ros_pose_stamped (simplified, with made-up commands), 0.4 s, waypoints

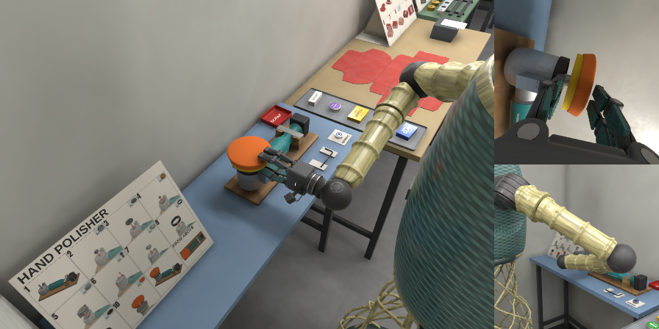R 609 -126 150, 100 0 0, 0 0 100, 51. Base. Camera 162 527 929, 44 -55 -71, -80 -59 -4
pose: {position: {x: 0.6085, y: -0.1259, z: 0.1495}, orientation: {x: 0.500, y: 0.499, z: 0.500, w: 0.501}}
gripper: {position: 0.0514}
base: {forward: 0.0000, left: 0.0000, turn_left: 0.000}

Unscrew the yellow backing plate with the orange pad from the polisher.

pose: {position: {x: 0.6087, y: -0.1261, z: 0.1498}, orientation: {x: 0.500, y: 0.499, z: 0.500, w: 0.501}}
gripper: {position: 0.0115}
base: {forward: -0.0002, left: 0.0000, turn_left: 0.000}
